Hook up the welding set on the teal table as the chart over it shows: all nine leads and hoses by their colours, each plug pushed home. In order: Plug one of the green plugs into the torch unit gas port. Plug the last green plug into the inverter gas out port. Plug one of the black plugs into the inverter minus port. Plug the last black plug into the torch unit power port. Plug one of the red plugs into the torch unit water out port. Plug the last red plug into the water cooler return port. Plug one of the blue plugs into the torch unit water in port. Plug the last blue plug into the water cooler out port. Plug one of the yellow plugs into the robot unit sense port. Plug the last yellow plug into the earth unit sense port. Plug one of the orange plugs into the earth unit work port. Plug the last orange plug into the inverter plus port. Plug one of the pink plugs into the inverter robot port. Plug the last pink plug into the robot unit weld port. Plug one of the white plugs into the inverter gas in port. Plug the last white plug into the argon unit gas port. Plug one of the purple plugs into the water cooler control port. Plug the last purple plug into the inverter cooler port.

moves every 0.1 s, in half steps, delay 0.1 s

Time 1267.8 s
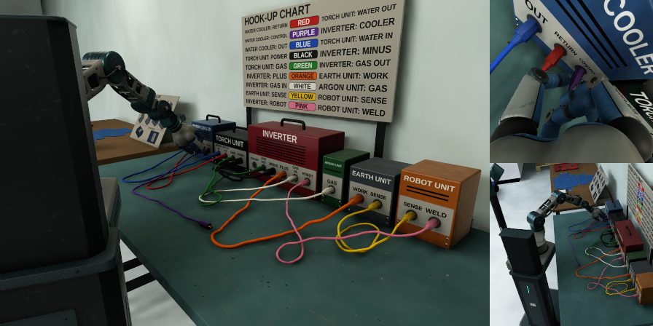C516 R453582585552574543564500423021t500483655i488500628m500522657r523500597e395494502

Rt500494502m500499500
Rt500499502
Rt500502502
Rt500502501
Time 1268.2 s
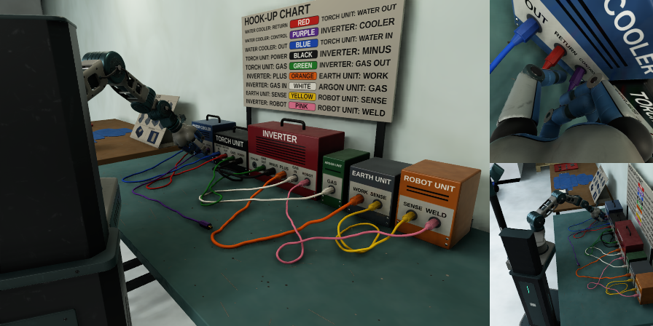C516 R453582585552574543564500423027t500477657i488500628m500522657r523500597e395494502

hold
hold
R491486492
R483470483
R477454472501508499500
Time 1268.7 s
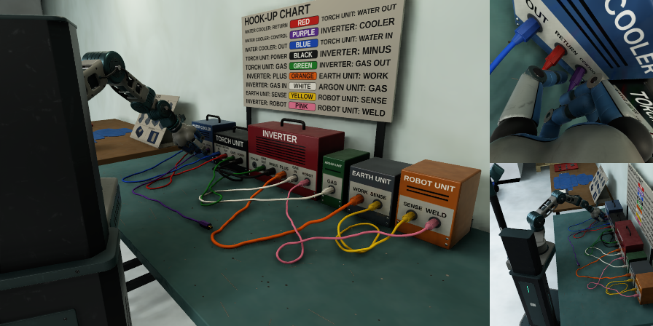C516 R452581584552574543564500423026t500478657i488500628m500522657r523500597e395494502

R479450460503518497500
R481446446503528497500
R486446431501532496500
R492452418501534496500
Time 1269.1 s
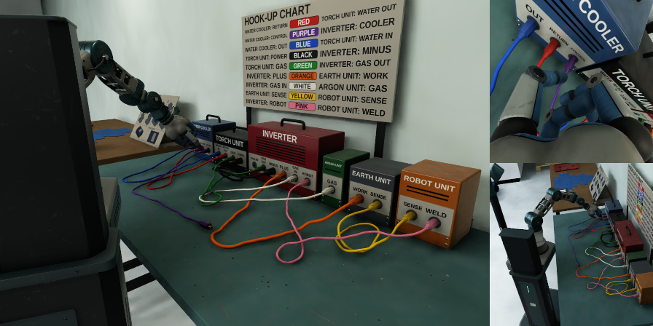C516 R448571576557573538555501417025t500478657i488500628m500522657r523500597e388486496

R502462411501536496500
R509472406501536493500
R513482404501538493500
R517488403500538494500
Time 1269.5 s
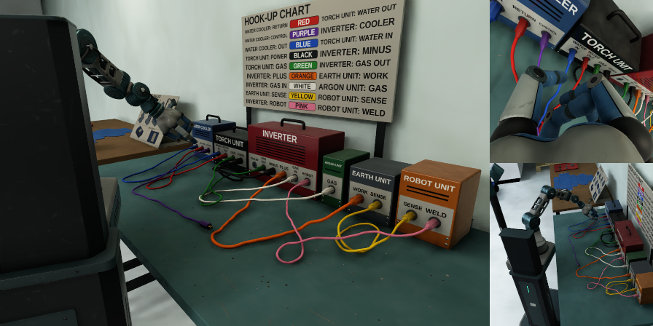C516 R448562555568569523531501405025t500478657i488500628m500522657r523500597e380479487

R520492403500536494500
R521496404500536494500
R521498404500536494500
R517500408498532496500
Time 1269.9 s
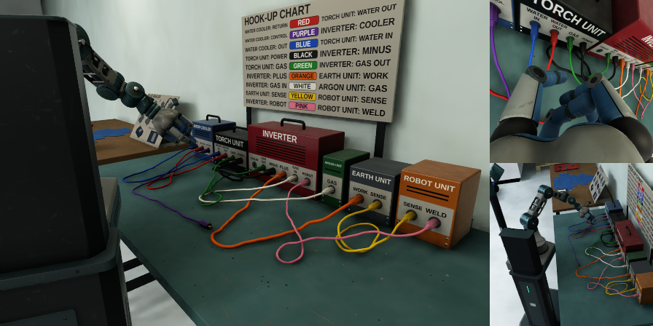C516 R452561535574567505506501400025t500478657i488500628m500522657r523500597e379477483

R513500413498526496500e497500479
R512500414498520496500
R511502413499514499500
R512504409500518500500
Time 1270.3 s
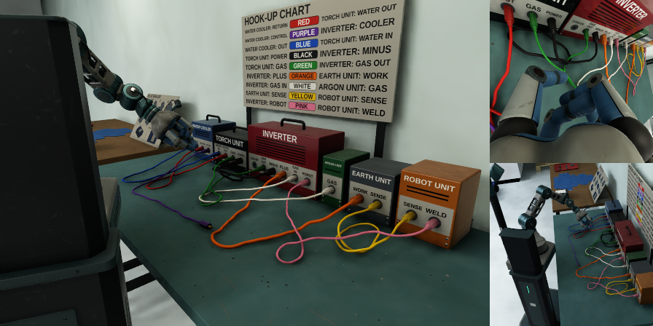C516 R455561516576565493490501401025t500478657i488500628m500522657r523500597e379475477

R513504404500524500500
R514506403497526500500
R516510404497526500500
R517512406500526500500
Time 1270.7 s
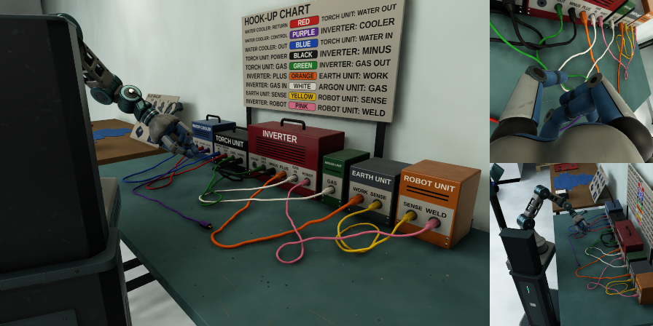C516 R458562496574565481474500403025t500478657i488500628m500522657r523500597e381472471

R517514406500526500500
R517516406499526501500
R517518406499528501500
R517522406500528500500
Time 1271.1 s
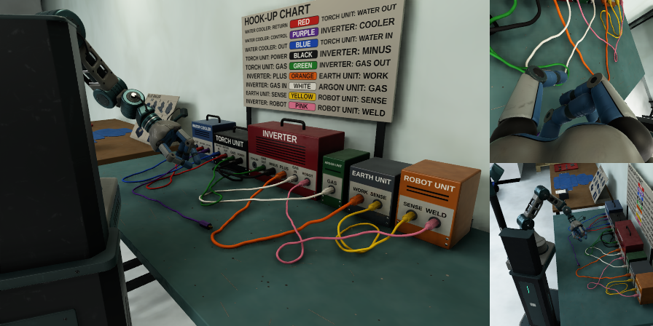C516 R461565476569565467457500410025t500478657i488500628m500522657r523500597e386471468

R516524407500526500500
R516528413500524500500
R517530421500522500500
R513534434500520500500
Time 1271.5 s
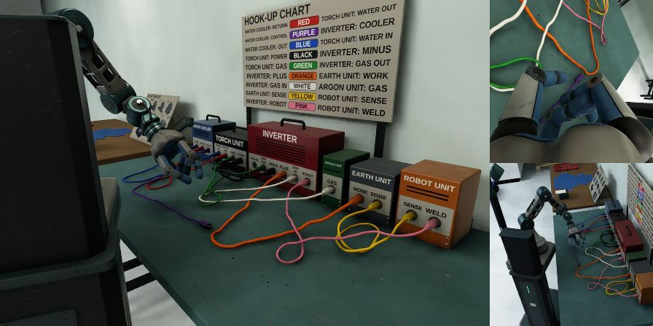C516 R465570457562565456441501419025t500478657i488500628m500522657r523500597e394473467

R511536448499518501500
R507536466499512501500
R505534480500508500500e522524509
R501522490e510520501
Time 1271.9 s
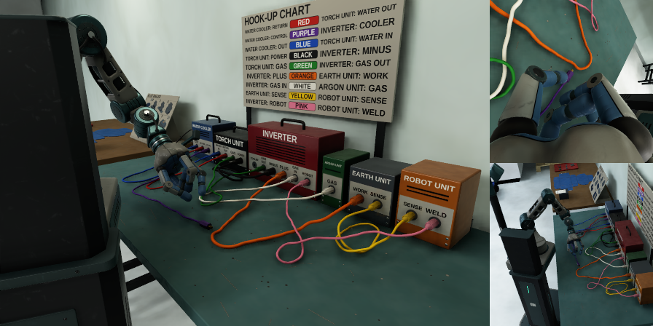C516 R467578447556565449433500426025t500478657i488500628m500522657r523500597e400477468

hold
hold
hold
R511504491
